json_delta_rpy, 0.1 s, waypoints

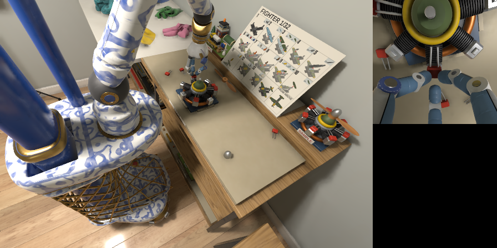R 440 123 944, 0 0 -100, -71 71 0, 13, tips 0 -14 146, 12 7 146, -13 8 146. Base. Camera 37 -445 1451, 35 49 -80, 88 -47 10

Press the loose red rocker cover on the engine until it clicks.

{"arm": {"position": {"x": 0.0, "y": 0.0, "z": -2.0}, "rotation": {"roll": 0.0, "pitch": 0.0, "yaw": 0.4}, "grip": 0.02, "thumb": {"thumb_x": 0.0, "thumb_y": 5.3, "thumb_z": 0.0}, "index": {"index_x": -5.2, "index_y": -2.6, "index_z": 0.0}, "middle": {"middle_x": 5.2, "middle_y": -3.7, "middle_z": 0.0}}, "base": {"forward": 0.2, "left": 0.3, "turn_left": 0.1}}
